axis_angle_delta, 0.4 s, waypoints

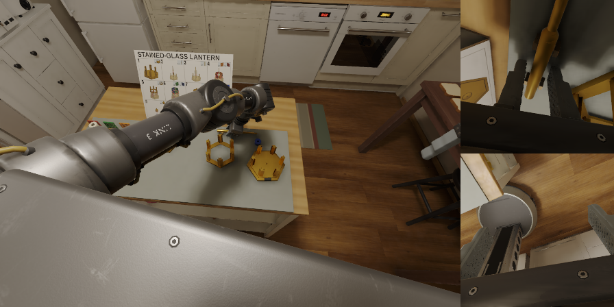R 404 -378 398, 0 0 -100, 0 -100 0, 110. L 626 160 31, 10 39 -91, -97 -16 -17, 26. Base. Head 15 59. Camera 115 17 717, 49 13 -86, 26 -97 0

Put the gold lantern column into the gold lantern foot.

right position: 0.0 0.0 0.0
left position: 0.0 0.0 0.0; gripper: 0.0
base: 0.0 0.0 0.0
head: -0.1 0.0
